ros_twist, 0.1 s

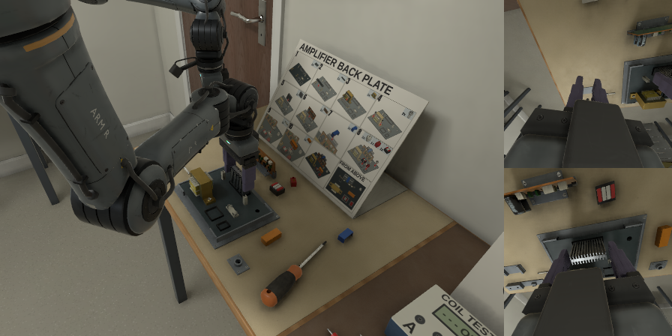R 391 3 58, 0 0 -100, -1 -100 0, 74. L 441 214 118, 0 -1 -100, -36 -93 1, 20. Base. Camera 47 -577 630, 43 65 -63, 84 -55 0

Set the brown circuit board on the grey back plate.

right_twist: {linear: {x: 0.001, y: 0.000, z: 0.078}, angular: {x: 0.00, y: 0.00, z: 0.00}}
right_gripper: {position: 0.074}
left_twist: {linear: {x: 0.000, y: 0.000, z: 0.000}, angular: {x: 0.00, y: 0.00, z: 0.00}}
left_gripper: {position: 0.020}
cmd_vel: {linear: {x: 0.000, y: 0.000}, angular: {z: 0.00}}
